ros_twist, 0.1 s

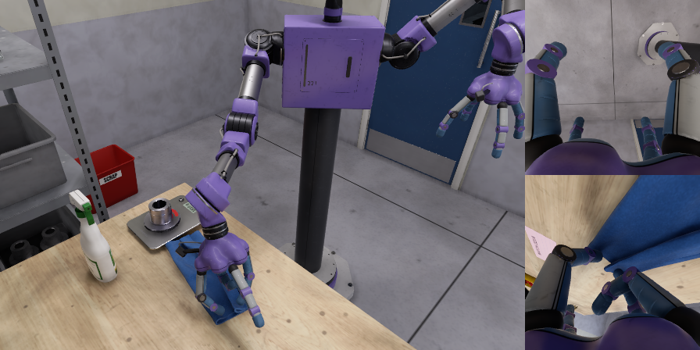R 862 -277 34, 34 23 -91, -56 83 0, 33, tips 0 -38 178, -25 0 113, 0 15 179, -140 0 160. L 444 406 299, 0 0 -100, 0 -100 0, 195, tips 0 110 179, 110 0 179, 0 -110 179, -110 0 179. Camera 1447 -177 816, -82 -4 -57, -5 100 0

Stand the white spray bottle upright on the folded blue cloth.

right_twist: {linear: {x: 0.011, y: -0.012, z: 0.004}, angular: {x: -0.09, y: 0.00, z: 0.00}}
right_gripper: {position: 0.034}
right_thumb: {thumb_x: 0.000, thumb_y: 0.000, thumb_z: 0.000}
right_index: {index_x: 0.000, index_y: 0.000, index_z: 0.000}
right_middle: {middle_x: 0.000, middle_y: 0.000, middle_z: 0.000}
right_ring: {ring_x: 0.000, ring_y: 0.000, ring_z: 0.000}
left_twist: {linear: {x: 0.000, y: 0.000, z: 0.000}, angular: {x: 0.00, y: 0.00, z: 0.00}}
left_gripper: {position: 0.195}
left_thumb: {thumb_x: 0.000, thumb_y: 0.000, thumb_z: 0.000}
left_index: {index_x: 0.000, index_y: 0.000, index_z: 0.000}
left_middle: {middle_x: 0.000, middle_y: 0.000, middle_z: 0.000}
left_ring: {ring_x: 0.000, ring_y: 0.000, ring_z: 0.000}
